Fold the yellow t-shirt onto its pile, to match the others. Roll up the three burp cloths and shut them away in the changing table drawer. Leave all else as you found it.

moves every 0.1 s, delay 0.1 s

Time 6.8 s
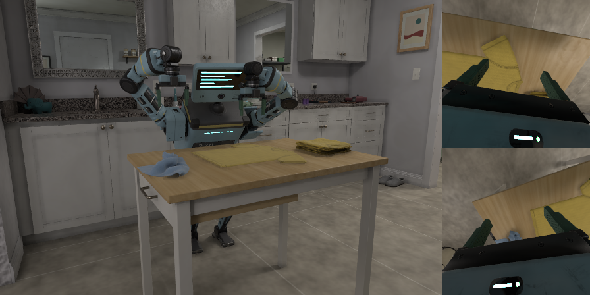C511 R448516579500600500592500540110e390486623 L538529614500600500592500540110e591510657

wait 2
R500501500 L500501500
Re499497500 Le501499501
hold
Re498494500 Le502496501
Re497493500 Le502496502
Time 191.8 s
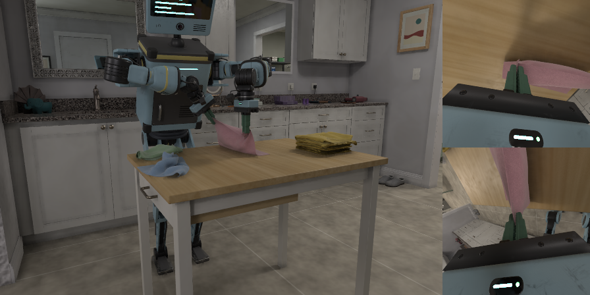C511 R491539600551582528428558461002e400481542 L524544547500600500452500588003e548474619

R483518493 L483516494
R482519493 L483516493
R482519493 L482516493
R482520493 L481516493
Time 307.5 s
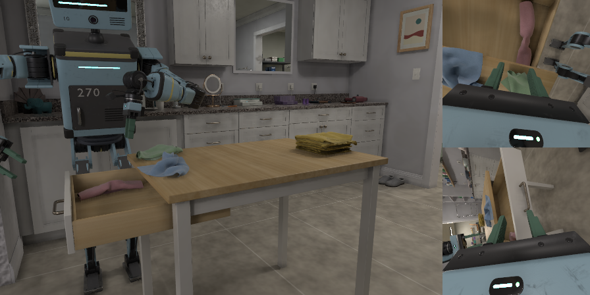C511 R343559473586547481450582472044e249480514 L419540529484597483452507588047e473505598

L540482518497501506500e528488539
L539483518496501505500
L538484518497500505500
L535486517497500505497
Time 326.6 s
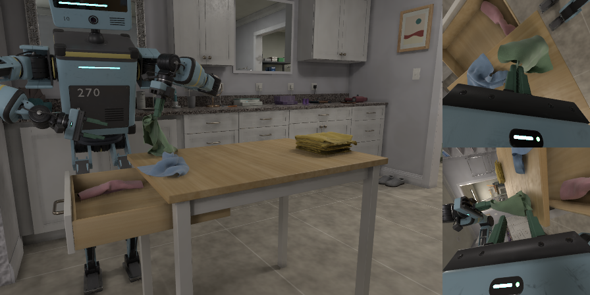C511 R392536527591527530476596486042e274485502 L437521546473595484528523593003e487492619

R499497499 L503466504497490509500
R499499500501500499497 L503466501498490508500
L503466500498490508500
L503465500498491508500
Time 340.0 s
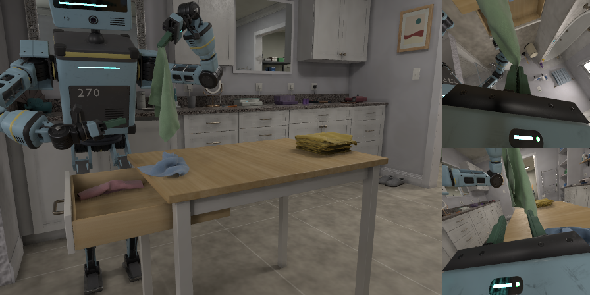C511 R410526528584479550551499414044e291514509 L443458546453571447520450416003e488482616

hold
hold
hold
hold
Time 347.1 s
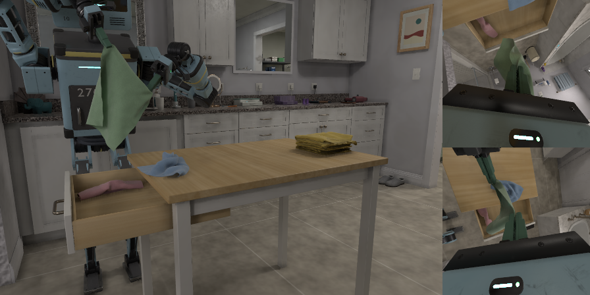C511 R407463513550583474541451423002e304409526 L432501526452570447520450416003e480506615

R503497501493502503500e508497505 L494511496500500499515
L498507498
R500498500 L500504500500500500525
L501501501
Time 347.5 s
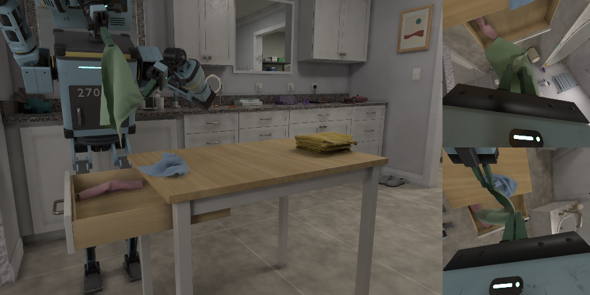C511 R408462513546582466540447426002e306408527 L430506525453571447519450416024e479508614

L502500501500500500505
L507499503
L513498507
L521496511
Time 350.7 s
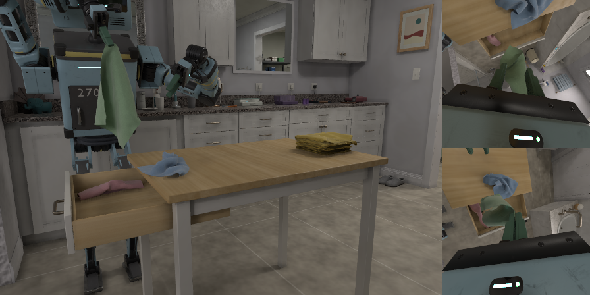C511 R408462513546582466540447426002e306408527 L451502536453571447520450416039e485504630

hold
hold
hold
hold
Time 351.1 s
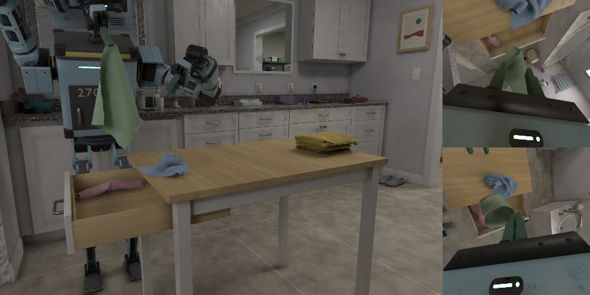C511 R408462513546582466540447426002e306408527 L451502536453571447520450416039e485504630

hold
hold
hold
hold
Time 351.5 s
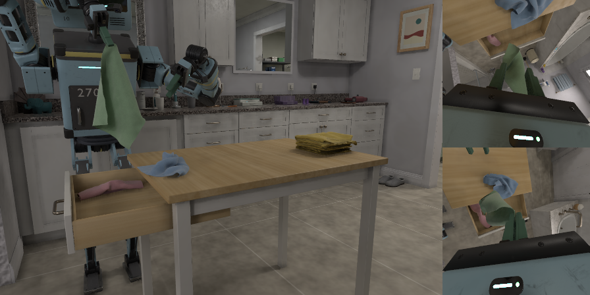C511 R408462513546582466540447426002e306408527 L451502536453571447520450416039e485504630

hold
hold
hold
hold
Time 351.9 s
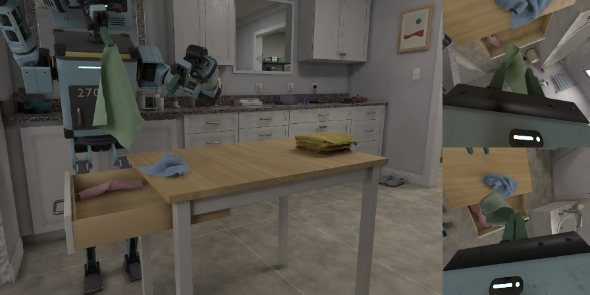C511 R408462513546582466540447426002e306408527 L451502536453571447520450416039e485504630

hold
hold
hold
hold
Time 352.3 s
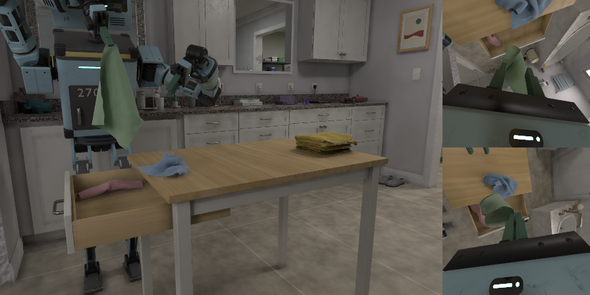C511 R408462513546582466540447426002e306408527 L451502536453571447520450416039e485504630

hold
hold
hold
hold
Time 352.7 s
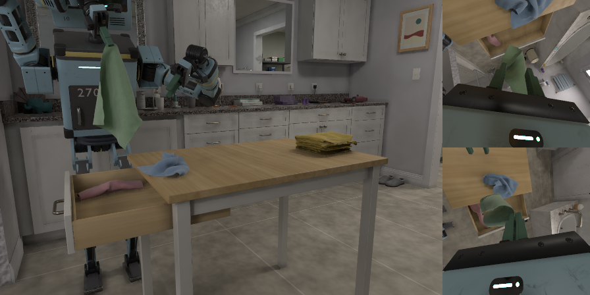C511 R408462513546582466540447426002e306408527 L451502536453571447520450416039e485504630

hold
hold
hold
hold
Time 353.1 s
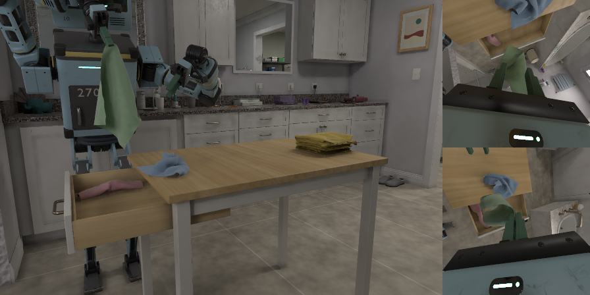C511 R408462513546582466540447426002e306408527 L451502536453571447520450416039e485504630

hold
hold
hold
hold
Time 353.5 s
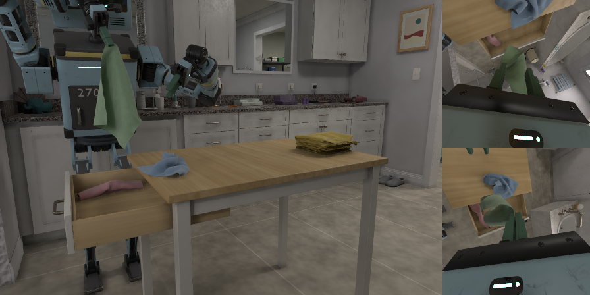C511 R408462513546582466540447426002e306408527 L451502536453571447520450416039e485504630

hold
hold
hold
hold
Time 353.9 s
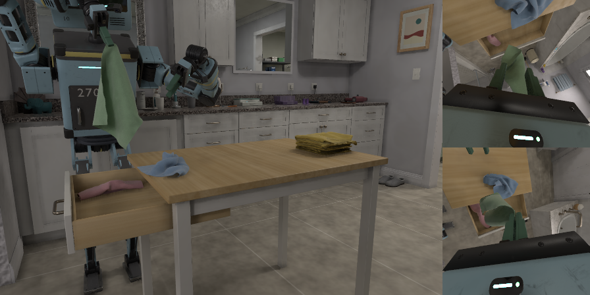C511 R408462513546582466540447426002e306408527 L451502536453571447520450416039e485504630

hold
hold
hold
hold
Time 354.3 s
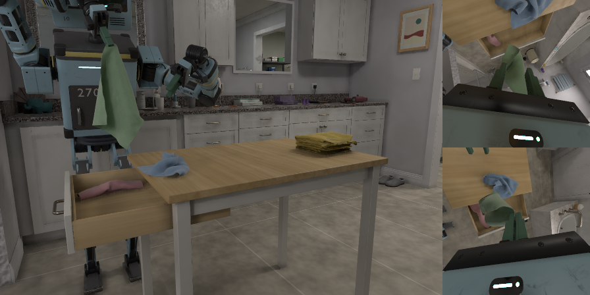C511 R408462513546582466540447426002e306408527 L451502536453571447520450416039e485504630

hold
hold
hold
hold
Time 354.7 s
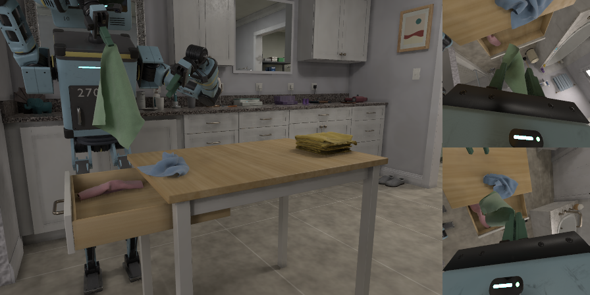C511 R408462513546582466540447426002e306408527 L451502536453571447520450416039e485504630

hold
hold
hold
hold
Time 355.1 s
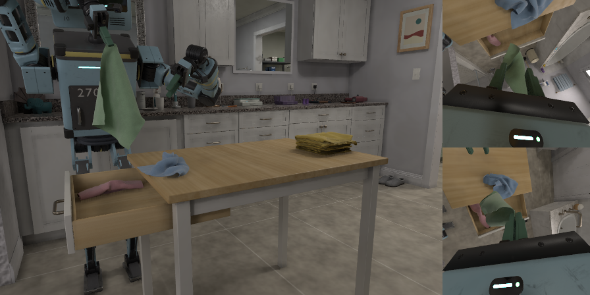C511 R408462513546582466540447426002e306408527 L451502536453571447520450416039e485504630

hold
hold
hold
hold
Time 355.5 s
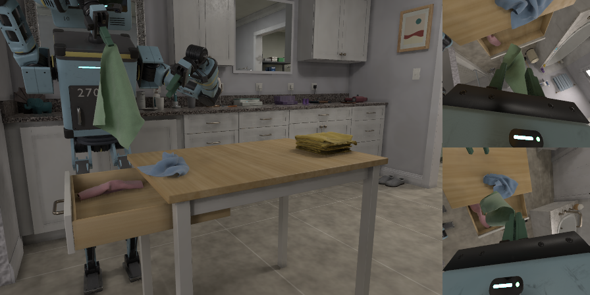C511 R408462513546582466540447426002e306408527 L451502536453571447520450416039e485504630

hold
hold
hold
hold
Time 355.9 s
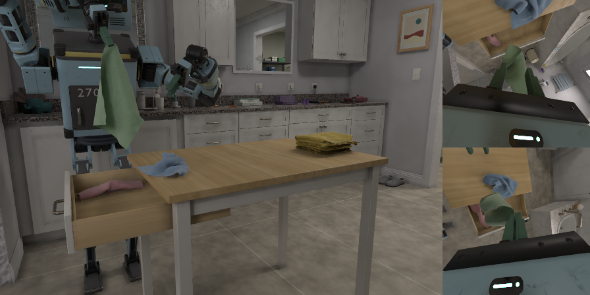C511 R408462513546582466540447426002e306408527 L451502536453571447520450416039e485504630

hold
hold
hold
hold
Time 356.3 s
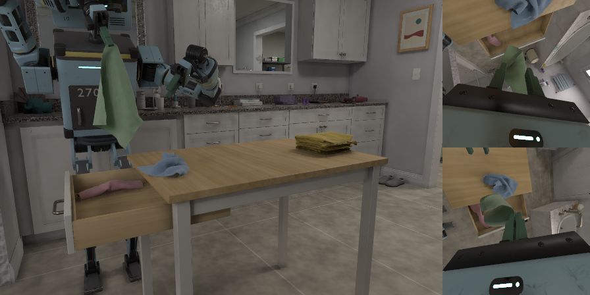C511 R408462513546582466540447426002e306408527 L451502536453571447520450416039e485504630

hold
hold
hold
R500499499500505500500e504501499
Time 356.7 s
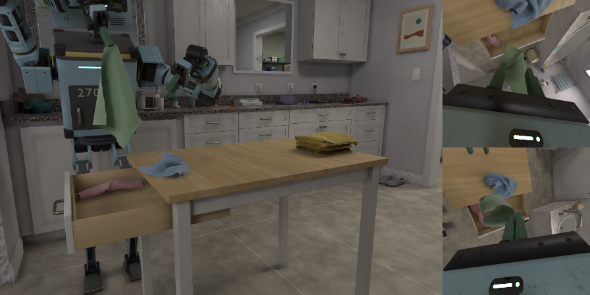C511 R408462513546582466540447426002e306408527 L451502536453571447520450416039e485504630

R500499498500511501500e509502498
R501498497501514501500e513503499
R501497497501515501500e514503499
R501497497501516501500e515504499
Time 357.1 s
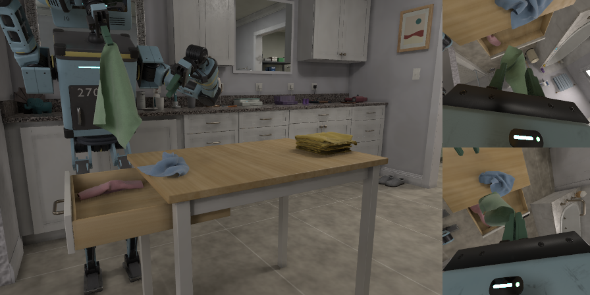C511 R408461512538583459526448419002e311410526 L451502536453571447520450416039e485504630

R501497496501516501500e516504500 L500500500
R501498496501517501500e517505500
R501496496500517500500e517505500
R502496497501517500500e518506500
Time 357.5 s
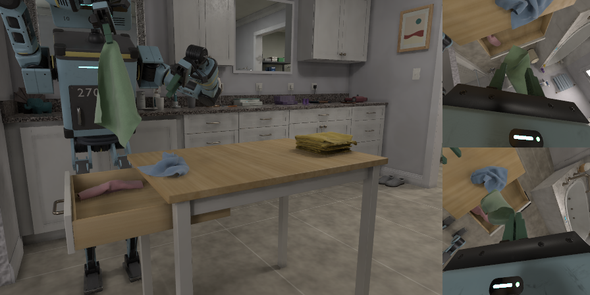C511 R409459510526584452505449414002e318412526 L451502536453571447520450416039e485504630

R501497497501518501500e520507500
R501496496501517501500e520508501
R501496497501517501500e520509501
R501497497501517501500e520510500
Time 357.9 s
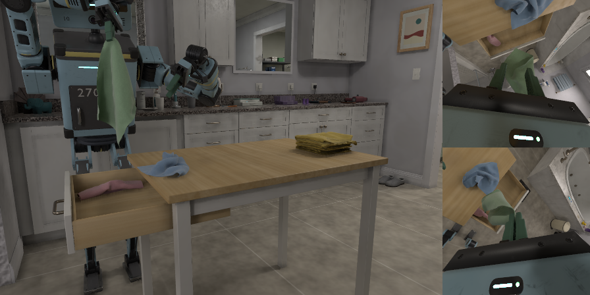C511 R409458509512585449483451414002e327415526 L451502536453571447520450416039e485504630

R501496497501516501500e519509501
R501497497501515501500e517506504
R501498498501514501500
R501497498500513501500
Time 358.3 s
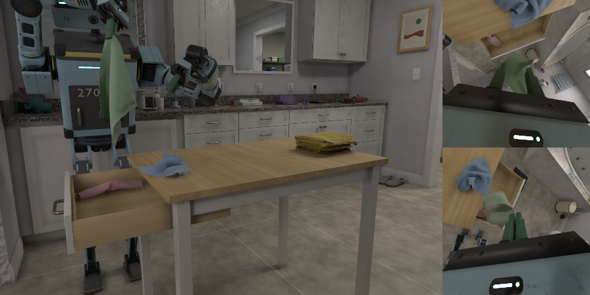C511 R410456508497586450463452420002e334418528 L451502536453571447520450416039e485504630

R501498498500512500500
R500498499500510500500
R500499500501509501500
R500499500
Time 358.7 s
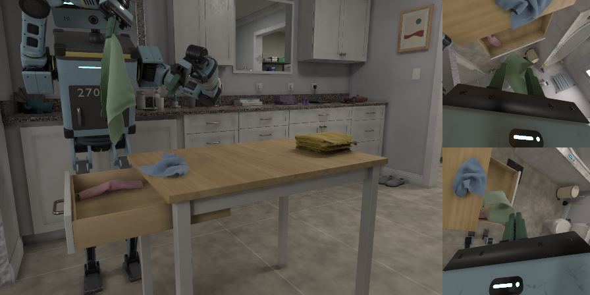C511 R410456507490587451452453426002e339419531 L451502536453571447520450416039e485504630

hold
hold
R500500500
hold
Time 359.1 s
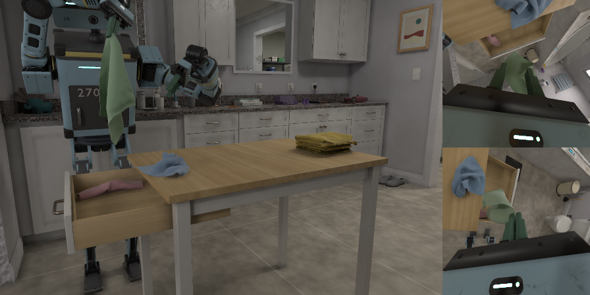C511 R410456507489587452452453426002e340419531 L451502536453571447520450416039e485504630

hold
hold
hold
hold
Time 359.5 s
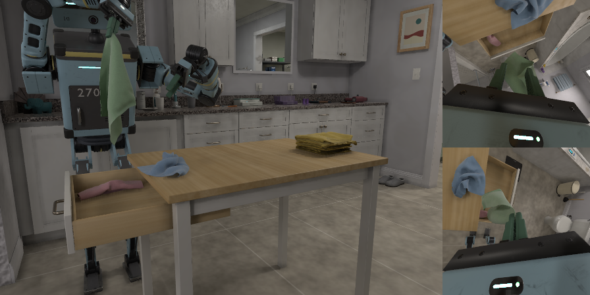C511 R410456507489587451452453426002e340419531 L451502536453571447520450416039e485504630

hold
hold
hold
hold
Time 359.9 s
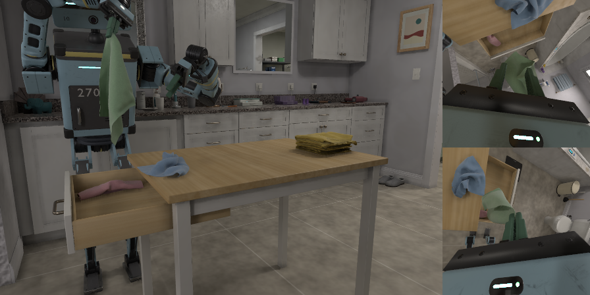C511 R410456507489587451452453426002e340419531 L451502536453571447520450416039e485504630

hold
hold
hold
hold
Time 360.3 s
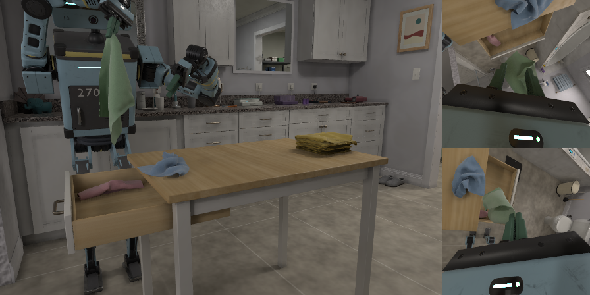C511 R410456507489587451452453426002e340419531 L451502536453571447520450416039e485504630

hold
hold
hold
R500500500500502499500 L500501498497499499500
R500500500499504498500 L500502495494499497504
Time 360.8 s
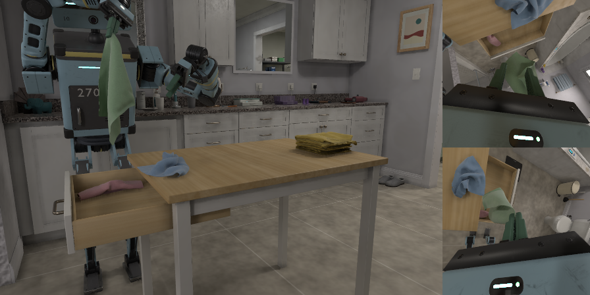C511 R410456507489587452452453426002e340419531 L451502536453570447520449416039e485504630

R500500500499505497500 L501503494493499496500
R500500500499506497500 L501503494493499497500
R500500500499507496500 L501503494492499497497
R501500500499508495500 L501503494492499496500
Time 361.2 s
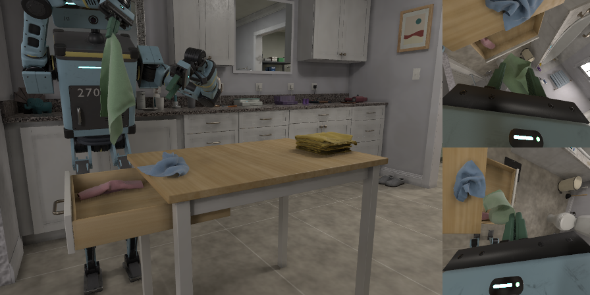C511 R410456507489587451444454431002e340419531 L451503533457567439518440422043e485506633

R500499500499509495500 L501503494492499495500
R500499500499511494500 L501503495492500495500
R500500500498512493500 L501504495492500495500
R500500500498512493500 L500503494491499494500
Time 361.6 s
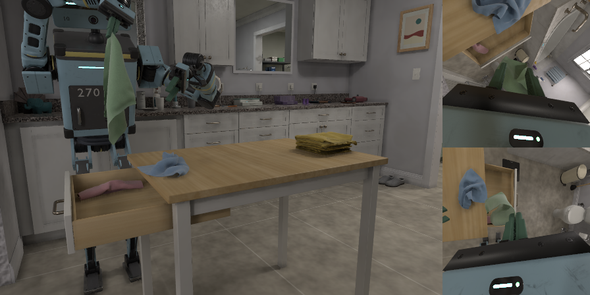C511 R410456507489587452430459442002e340418532 L452505531463562431513430430040e484509636

R500500500499512493500 L500503494491499493504
R500500500499513493500 L501503494491500493500
R500500500498512494500 L501503494490500493500
R500500500498511494500 L501503494490500492500
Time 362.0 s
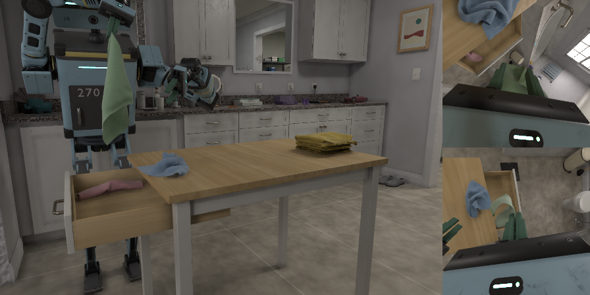C511 R410456507489587452416466457002e340418532 L452506528469555422506420441040e482511638

R500500500499510495500 L501503495490500491505
R499500500499509495500 L500503494489500491503
R500500500499507496500 L500503494489500490500
R500500500499506497500 L500503495489500489500
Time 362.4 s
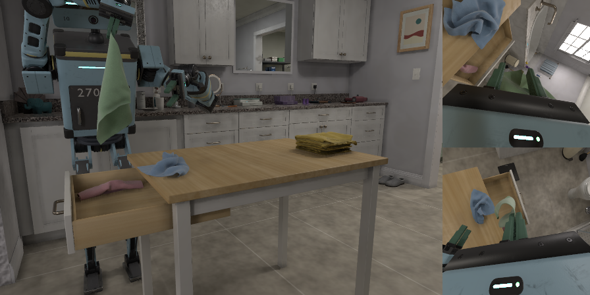C511 R410456507489587451409472470002e339418532 L452507525476546414494411454043e481515641

R500500500499505497500 L500503495489500489500
R500500500499504497500 L499503496488501488500
L498503496488501488500
L498503496489501487500
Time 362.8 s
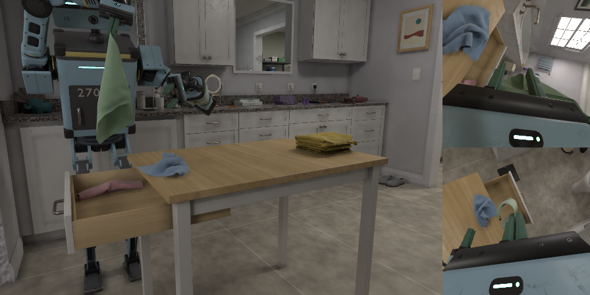C511 R410456507489587451406475477002e339417532 L452509523482534408477407470043e478518644

L498502497489501487500
L498501497488502487505
L497502497488502487500
L497503498488502486500
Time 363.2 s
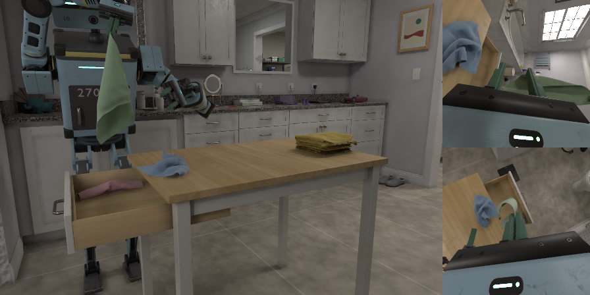C511 R410456507489587451406475477002e339417532 L451509522486521403458410487049e476522647

L496503498488502486500
L495502498489502486500
L495501499489502486500
L495501500489502487500
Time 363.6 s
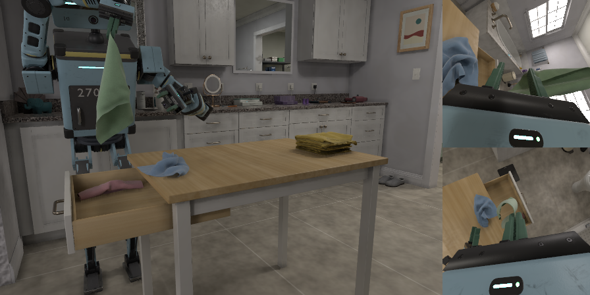C511 R410456507489587451406475477002e339417532 L449510521486507401439421503048e473525649

L494502500489503487503
L494503501489503487500
L494502501490503488500
L493502501490503488496
